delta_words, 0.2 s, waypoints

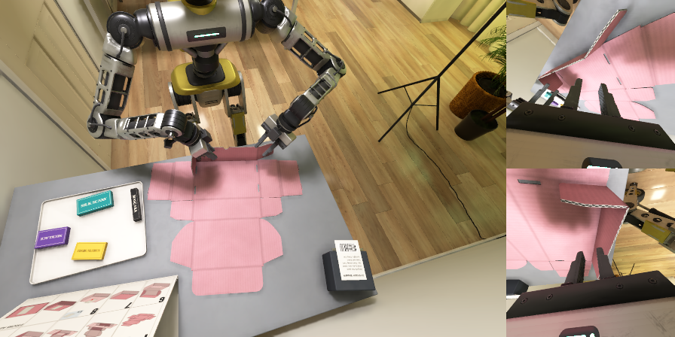R -103 699 442, 41 90 11, -35 4 94, 23. L 76 682 457, -51 84 -18, 68 26 -68, 31. Base. Camera 801, 6 87 48, 100 -6 0

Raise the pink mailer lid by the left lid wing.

R left 2 up 7 away 12 cw 5 open 18 L right 14 up 2 near 14 tipaway 4 ccw 7 tipleft 4 B500500500
